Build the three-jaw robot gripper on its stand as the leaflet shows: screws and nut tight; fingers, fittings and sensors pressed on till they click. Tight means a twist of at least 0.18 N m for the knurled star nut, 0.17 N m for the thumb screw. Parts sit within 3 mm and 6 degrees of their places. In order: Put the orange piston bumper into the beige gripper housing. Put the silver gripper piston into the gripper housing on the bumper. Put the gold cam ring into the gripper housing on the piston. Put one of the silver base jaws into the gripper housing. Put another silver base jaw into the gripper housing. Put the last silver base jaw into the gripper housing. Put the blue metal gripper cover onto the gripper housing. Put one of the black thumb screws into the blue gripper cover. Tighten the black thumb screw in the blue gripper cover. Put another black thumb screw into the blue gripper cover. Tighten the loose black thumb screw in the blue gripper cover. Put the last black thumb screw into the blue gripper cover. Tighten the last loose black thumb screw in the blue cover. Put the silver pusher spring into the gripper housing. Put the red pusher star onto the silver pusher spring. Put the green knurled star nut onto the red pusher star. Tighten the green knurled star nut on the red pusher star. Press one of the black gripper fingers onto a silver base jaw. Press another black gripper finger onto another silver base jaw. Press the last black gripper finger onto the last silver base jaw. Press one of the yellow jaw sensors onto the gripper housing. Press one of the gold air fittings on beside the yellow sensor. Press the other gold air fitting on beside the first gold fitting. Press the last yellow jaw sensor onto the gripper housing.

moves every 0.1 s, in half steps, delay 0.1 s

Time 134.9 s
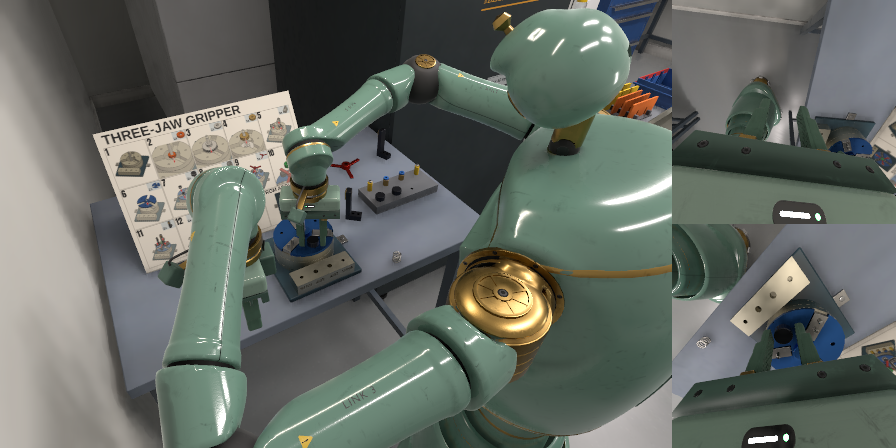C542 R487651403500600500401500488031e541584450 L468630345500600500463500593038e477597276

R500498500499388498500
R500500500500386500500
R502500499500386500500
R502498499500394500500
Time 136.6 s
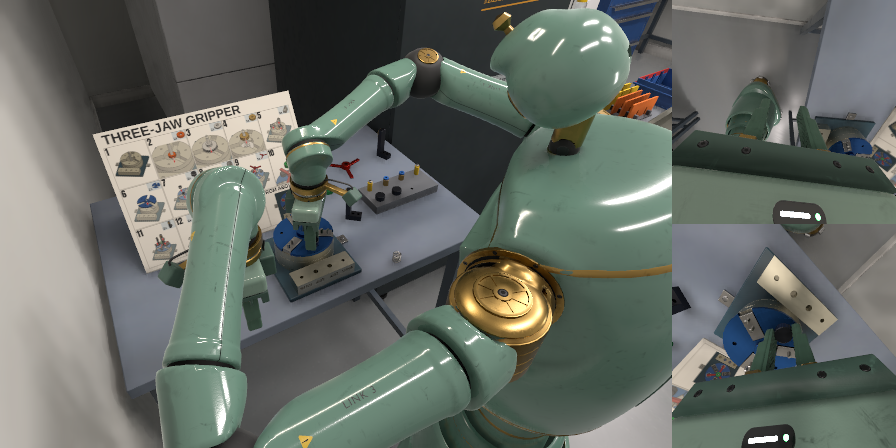C542 R487651403500600500483500401023e541581449 L468630345500600500463500593038e477597276

R502500499500608500500
R502500499500612500500
R502500499500612500500
R501500497500614500500
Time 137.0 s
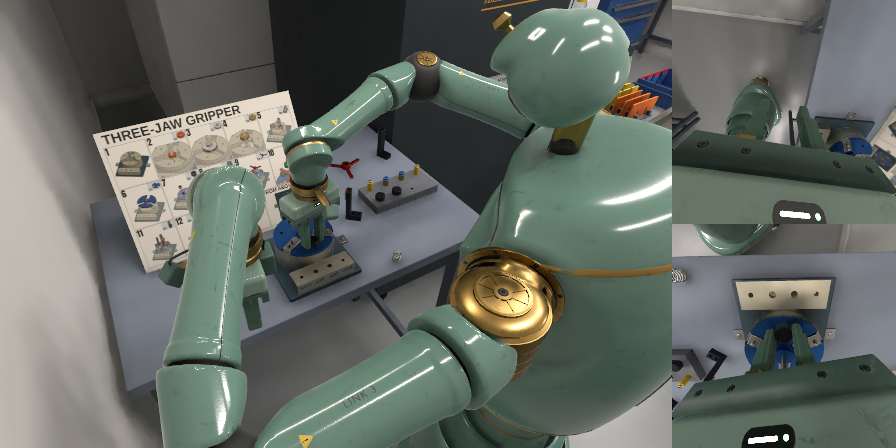C542 R487651404500600500418500442023e541583450 L468630345500600500463500593038e477597276

R501500497500614500500
R499500498500612500500
R499500498500612500500e499514504
R499500498500614500500
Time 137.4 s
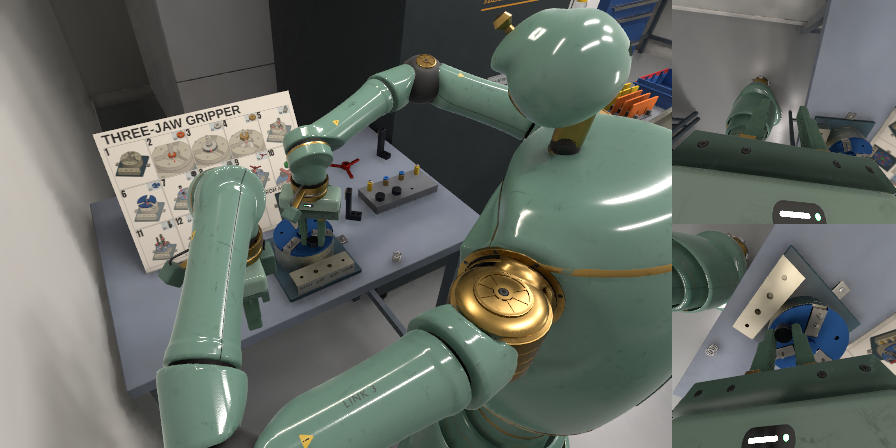C542 R487651404500600500402500522023e541584450 L468630345500600500463500593038e477597276

R499500498500612500500
R497500499502612499500
R497500499502614499500e498520501
R497498499501614502500
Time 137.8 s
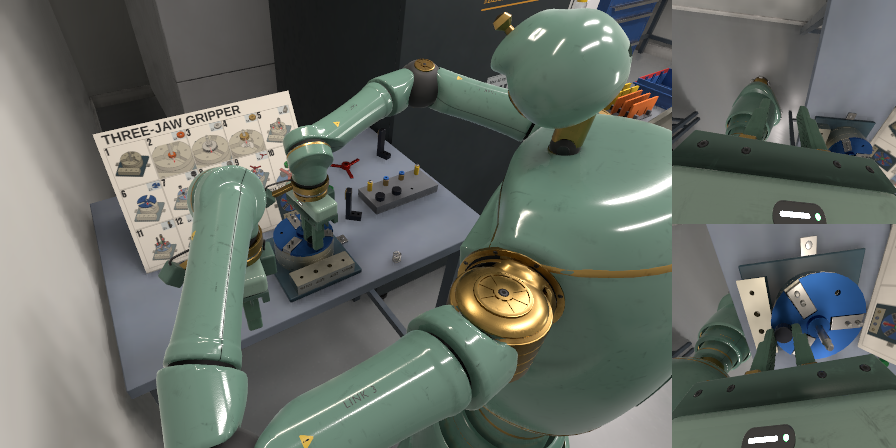C542 R488651404501600500451500587023e541587451 L468630345500600500463500593038e477597276

R496498499501612502500
R496498499501612502500
R496498499501612502500
R496498499501612502500
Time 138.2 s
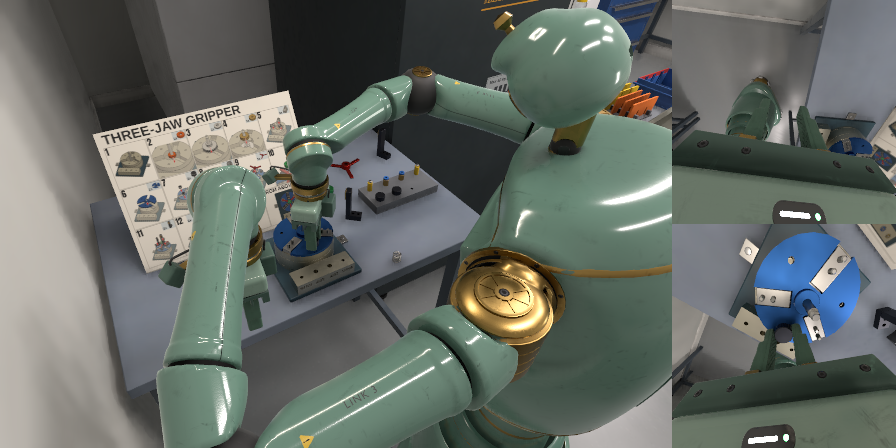C542 R488652403501600499532500595023e541591452 L468630345500600500463500593038e477597276

R496498501503612501500
R496498501503612501500
R496498501503614501500e501526502
R496498501503614501500
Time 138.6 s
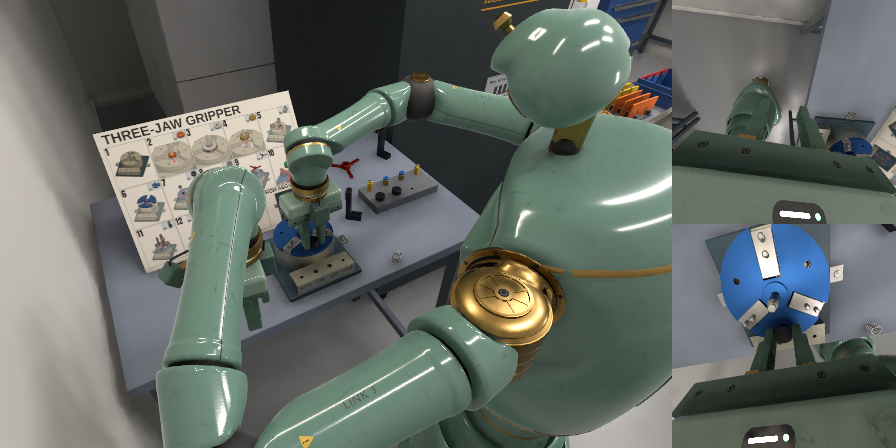C542 R487652403500600499591500541023e541595452 L468630345500600500463500593038e477597276

R496498501501614502500
R498498501501612502500
R498498501500612500500
R498498501500612500500
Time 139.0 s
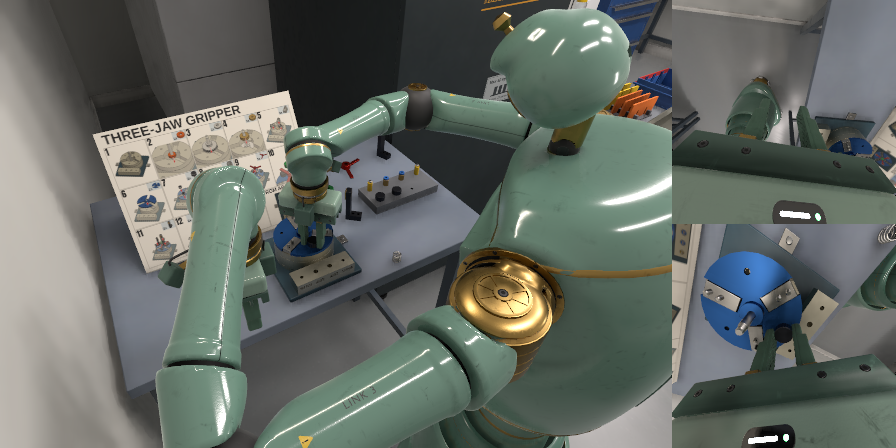C542 R487652403500600500592500460023e541600452 L468630345500600500463500593038e477597276

R498498501501614502500
R498498501501606502500
R500498500500566500500
R500498500500524500500
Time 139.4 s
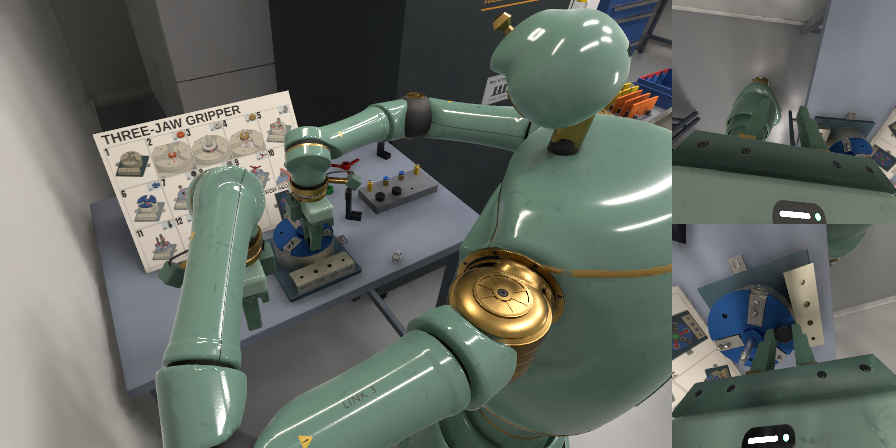C542 R487652403500600500537500407023e541605451 L468630345500600500463500593038e477597276

hold
hold
R500498500500454500514
R500498500500408500508
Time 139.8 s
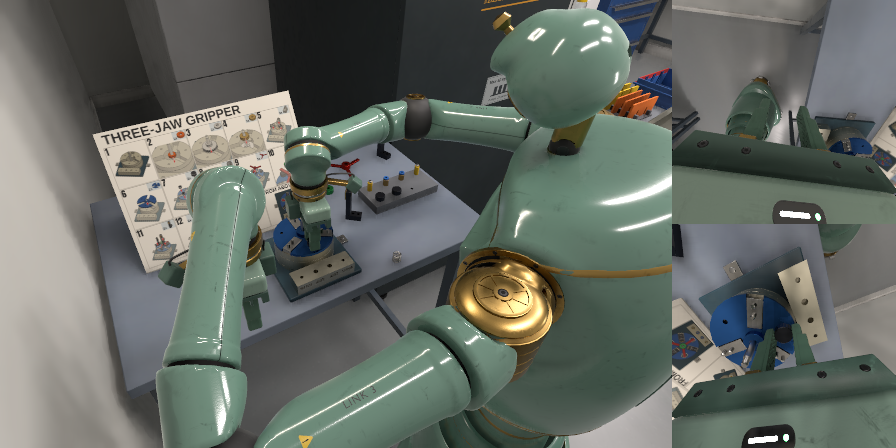C542 R487652403500600500536500407026e541605451 L468630345500600500463500593038e477597276

R502498499500388500500
R503498501500388500500e501482504
R503500501500388500500
R502500499500388500500
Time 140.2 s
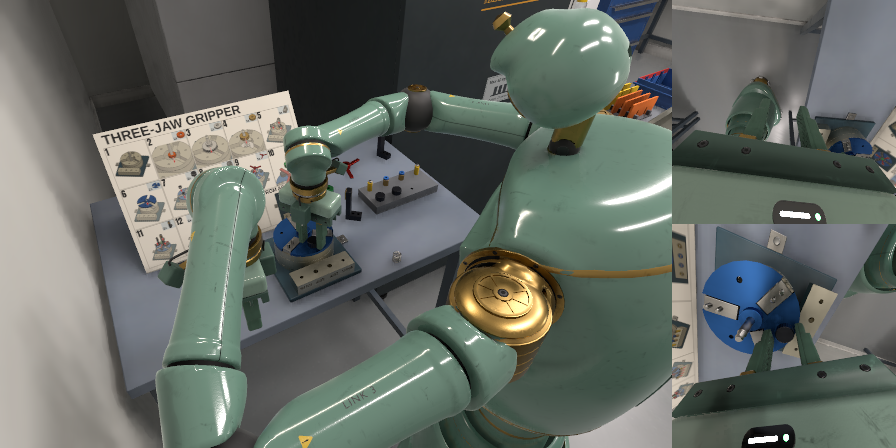C542 R487652403500600500593500462031e541601452 L468630345500600500463500593038e477597276

R500498500500388500500
R500498500500388500500
R502498499500388500500
R502500499500388500500
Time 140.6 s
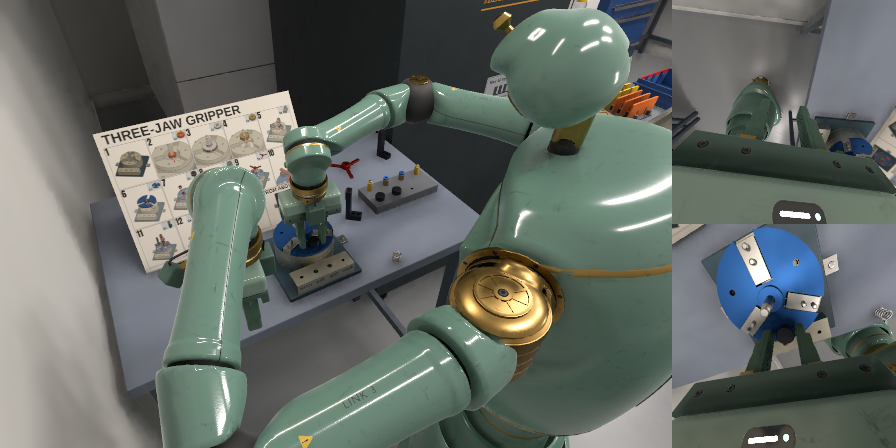C542 R487652403500600500590500543031e541596452 L468630345500600500463500593038e477597276

R500498500500388500500
R500498500500388500500
R502498499500386500500
R502500499500386500500
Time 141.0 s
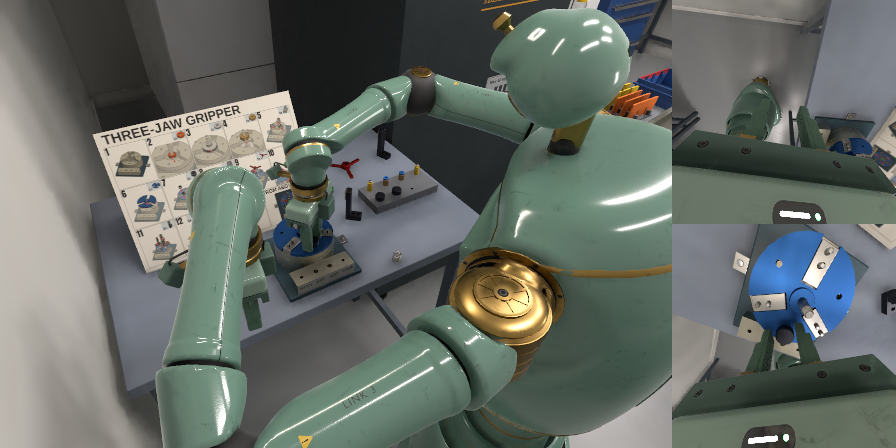C542 R487652403500600500529500596031e541591451 L468630345500600500463500593038e477597276

R501498502500388500500e500492500
R501498502499388498500
R502498499499388498500
R502498499498388501500
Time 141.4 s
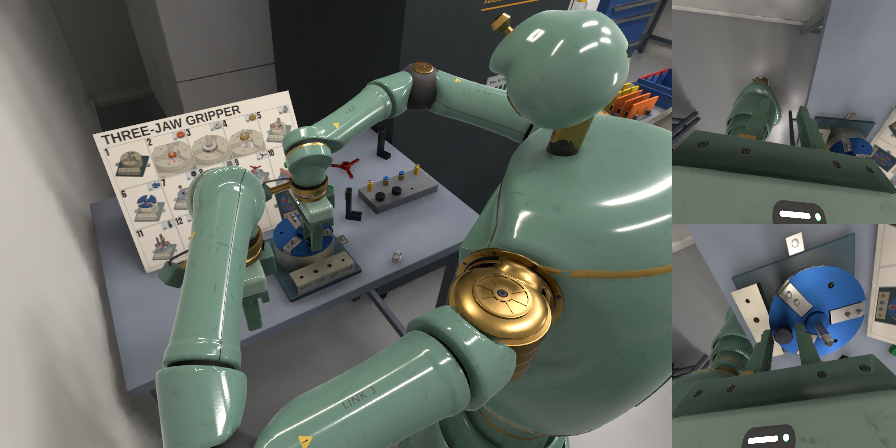C542 R487652404500600500448500586031e541588451 L468630345500600500463500593038e477597276

R502500499498388501500
R500500500500388500500
R500500500500388500500
R502498499500386500500
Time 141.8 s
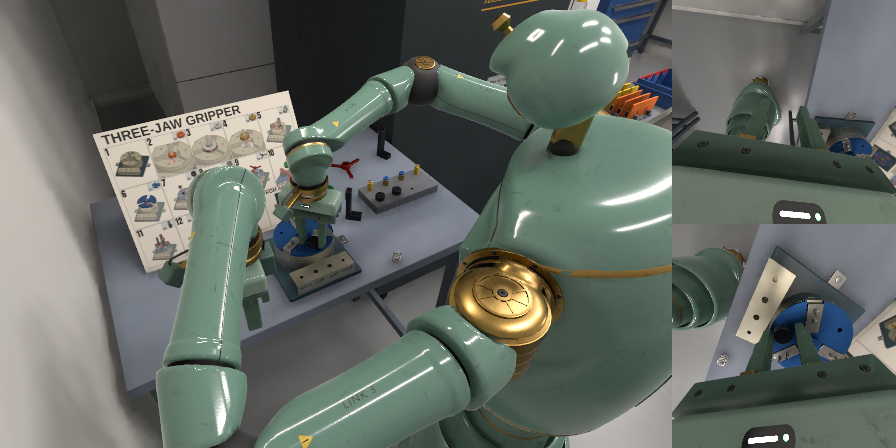C542 R487652403500600500402500520031e541585451 L468630345500600500463500593038e477597276

R502498499500386500500
R502498499500388500500
R500500500499388498500
R500500500499388498500
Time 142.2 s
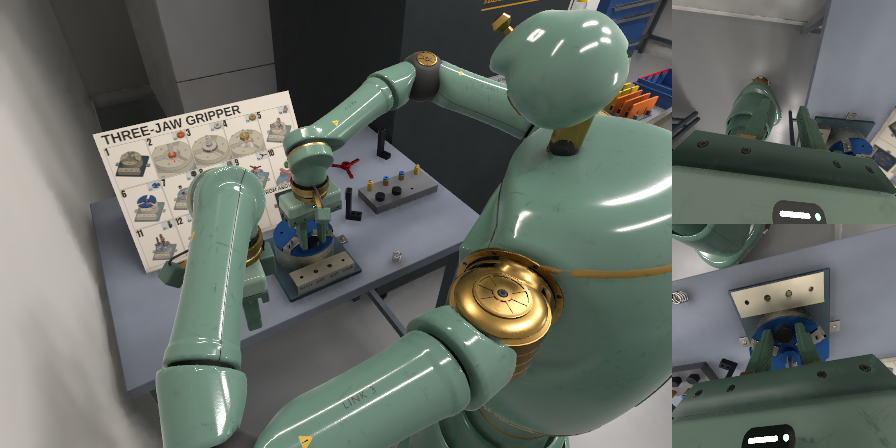C542 R487652403500600500420500440031e541583450 L468630345500600500463500593038e477597276

R500498500500388500500
R502498499500394500500
R502498499500434500500
R502500499500476500500
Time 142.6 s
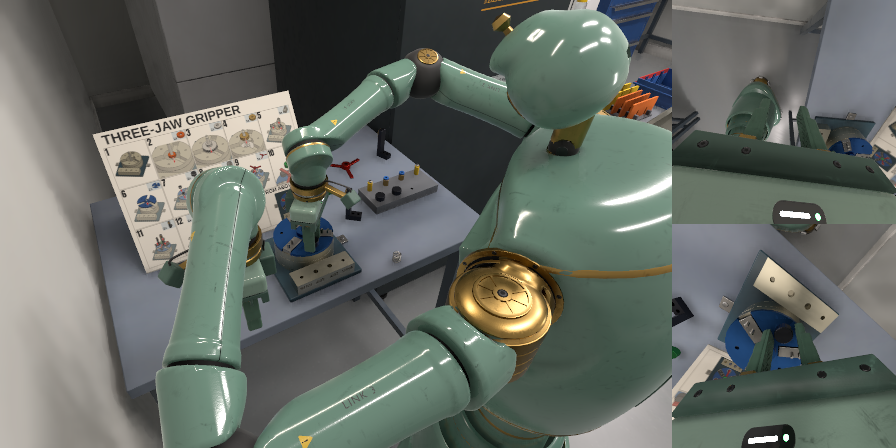C542 R487652403500600500485500401031e541581449 L468630345500600500463500593038e477597276

hold
hold
R501498502500500500469
hold
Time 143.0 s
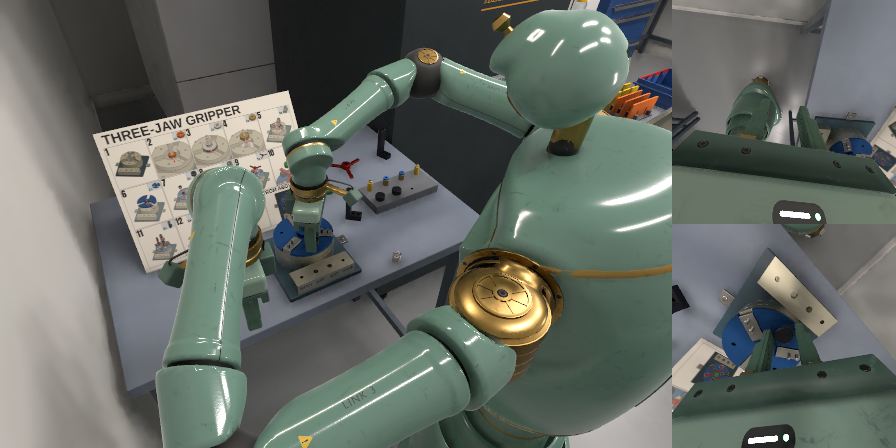C542 R487652403500600500489500401028e541581449 L468630345500600500463500593038e477597276

hold
hold
R500498500500508500500
R500498500500546500500
R500498500500588500500
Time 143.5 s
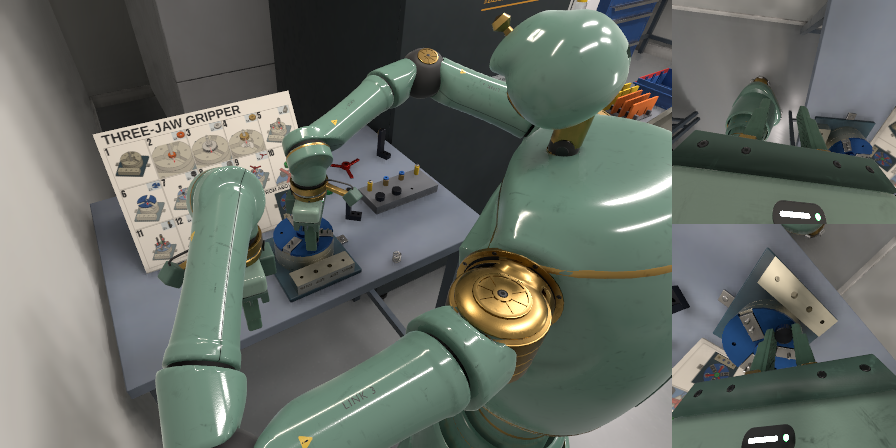C542 R487652403500600500487500401023e541581449 L468630345500600500463500593038e477597276

R500498500500608500500e500514506
R500498500500612500500
R500498500500612500500
R500498500501612502500
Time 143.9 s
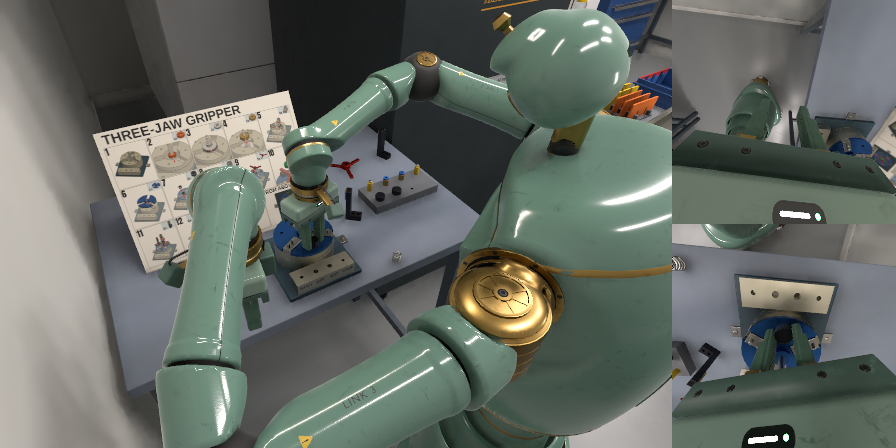C542 R487652403500600500425500434023e541583450 L468630345500600500463500593038e477597276

R500498500503614501500
R500498500502614499500
R499498498500612500500
R499498498500612500500
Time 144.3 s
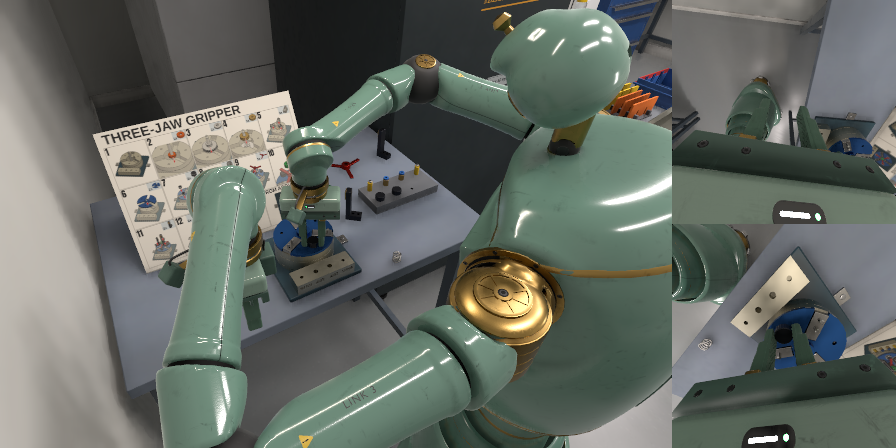C542 R487652403500600500401500512023e541585450 L468630345500600500463500593038e477597276

R499498498500614500500
R497498499500612500500e499518504
R497498499500612500500
R497498499501612502500
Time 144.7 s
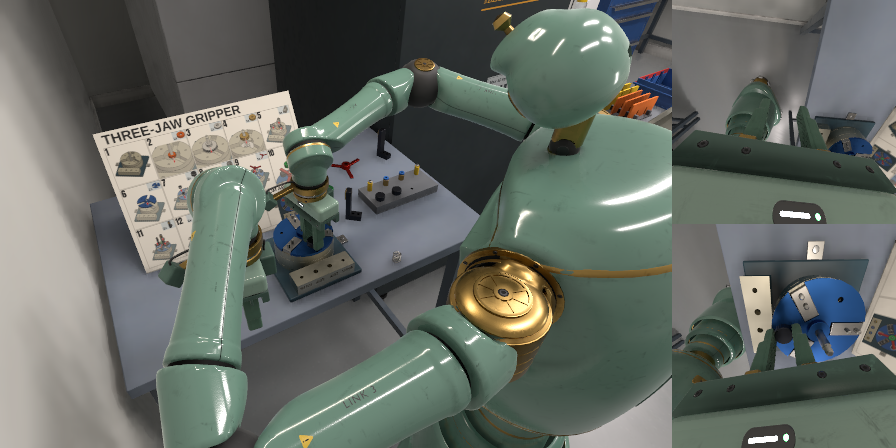C542 R487652403500600500442500581023e541587451 L468630345500600500463500593038e477597276

R497498499501612502500
R497498499501612502500
R498498501501612502500
R498498501501612502500e499522503
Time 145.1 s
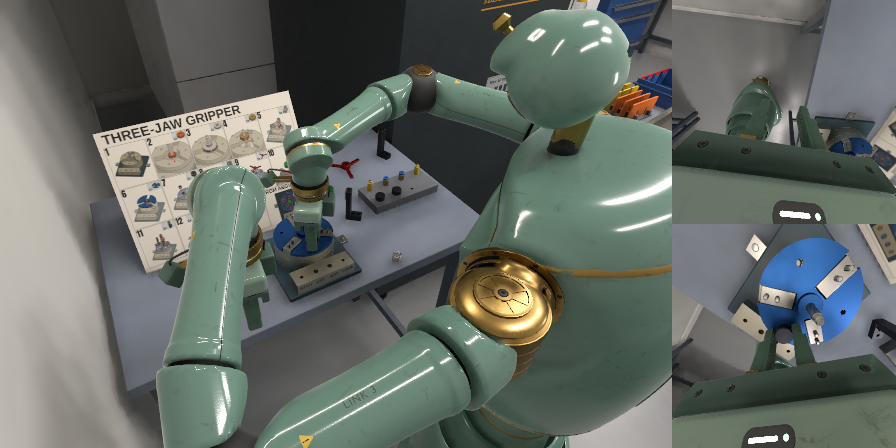C542 R487652403500600500521500598023e541590452 L468630345500600500463500593038e477597276

R498498501503614501500
R498498501500614500500
R498498501500612500500
R498498501500612500500
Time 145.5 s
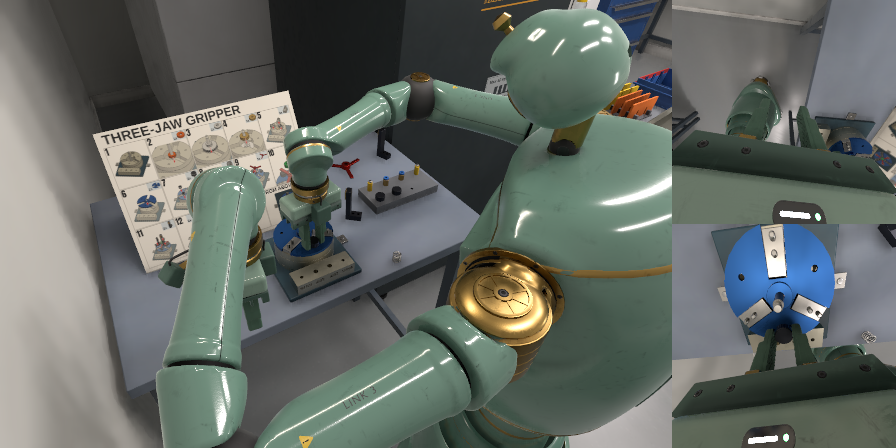C542 R487652403500600500587500550023e541595452 L468630345500600500463500593038e477597276

R498498501500612500500
R498498501500612500500
R498498501502614499500
R498498501502612499500e498528494
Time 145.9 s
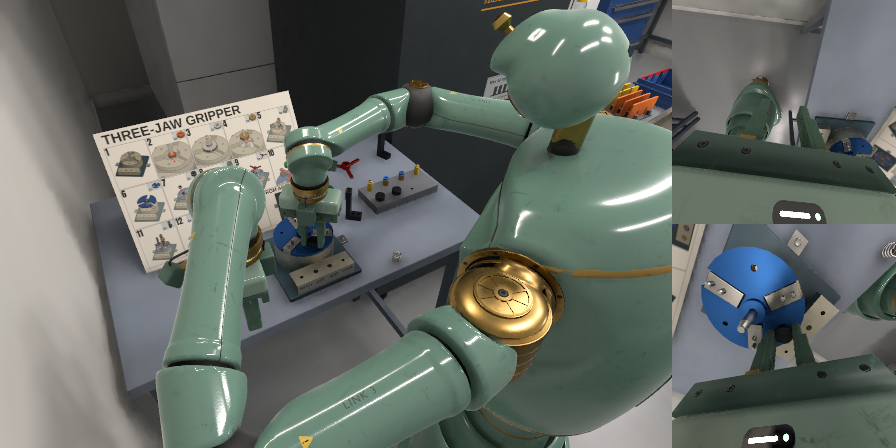C542 R487652403500600499595500470023e541599452 L468630345500600500463500593038e477597276

R498496501500612500500
R498496501501606502500
R498496501501568502500
hold
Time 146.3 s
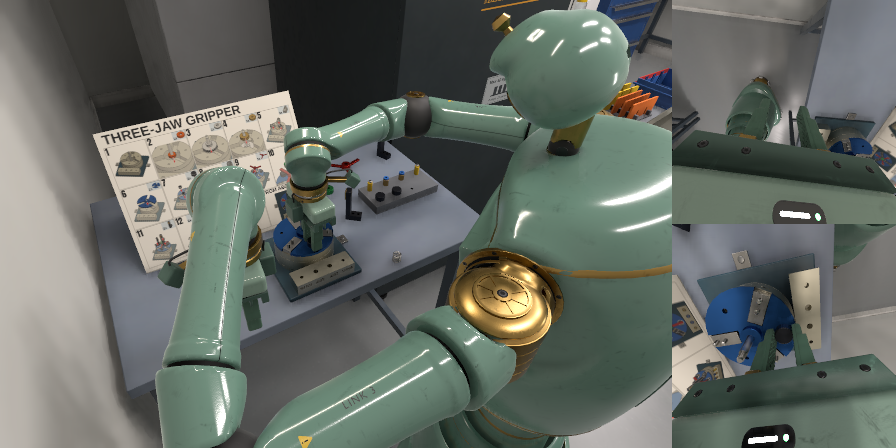C542 R487652403501600500544500410023e541605451 L468630345500600500463500593038e477597276

hold
hold
R498496501501454502515
R498496501499406503508
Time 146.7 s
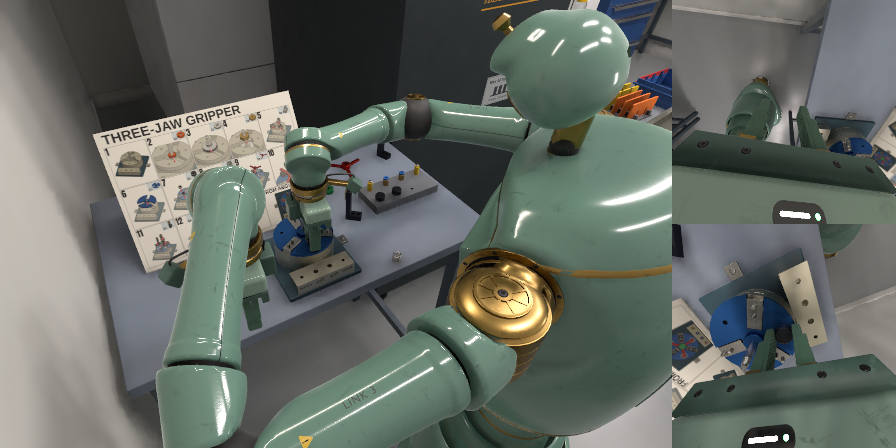C542 R487652403501600500533500406023e541605451 L468630345500600500463500593038e477597276

R500498500500386500500
R502500499500386500500
R502498499500388500500
R502498499500388500500
